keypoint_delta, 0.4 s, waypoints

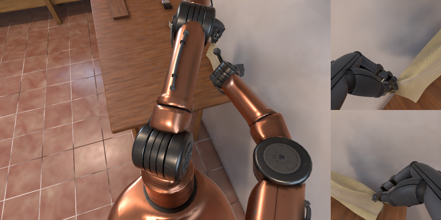R 270 554 515, -10 77 63, 98 -2 19, 0, tips 14 31 106, 15 42 105, 5 38 53, -8 36 46. L 236 552 701, 2 100 2, -98 2 -18, 0, tips 12 -33 105, 18 -42 106, 4 -40 105, -10 -38 102. Camera 1473, 0 87 50, 100 0 0

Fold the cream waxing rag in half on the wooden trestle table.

R503500499t501524491i503481491m500500500r500500500 L503501499500499501500499501t505461476i497523487m501511494r500500500
